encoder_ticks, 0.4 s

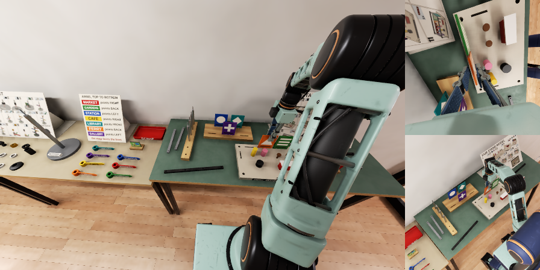R joints 18 27 -4 96 2 57 -112, 505 -181 117, 0 0 -100, -100 0 0, 20. Torso joints 280. Base. Camera 1 140 618, 70 4 -72, 6 -100 0
2255,2360,2007,3135,2073,2697,768,20,280,0,0,2048

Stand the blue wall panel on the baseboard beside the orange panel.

2248,2332,2009,3093,2069,2768,781,25,280,0,0,2048
